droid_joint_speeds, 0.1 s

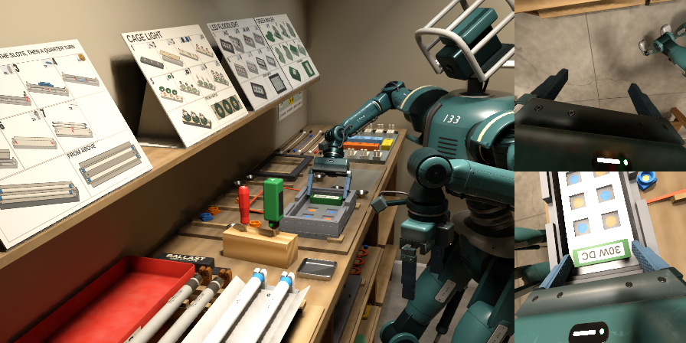R joints 71 100 -93 128 -73 40 -48, 336 -305 62, 31 53 -79, 87 -49 1, 107. L joints 71 81 -56 89 -94 106 -42, 405 517 182, -1 0 -100, -75 -66 0, 110. Torso joints 405. Base. Camera 854 1396 675, -16 -94 -29, -98 18 -2

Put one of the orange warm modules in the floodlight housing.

[0.09, 0.01, 0.17, -0.02, 0.10, 0.21, 0.06, 0.02, 0.00, 0.00, 0.00, 0.00, 0.00, 0.00, 0.00, 0.00, 0.000, 0.000, 0.000, 0.00]
